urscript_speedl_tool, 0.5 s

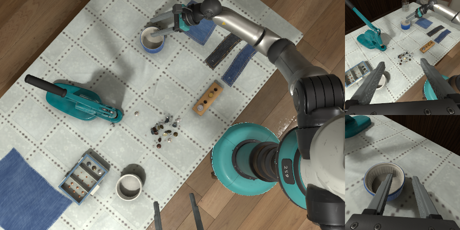R -61 1005 436, -83 56 -3, -3 0 100, 44. L 9 738 -137, -16 63 76, 97 -3 23, 80. Camera 1805, 0 99 11, 100 0 0

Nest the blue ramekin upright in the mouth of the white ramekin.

speedl(in_tool([-0.007, 0.001, 0.027, -0.01, 0.00, 0.00]), a=5) # right
rq_move(114) # right
speedl(in_tool([0.000, 0.000, 0.000, 0.00, 0.00, 0.00]), a=5) # left
rq_move(0) # left
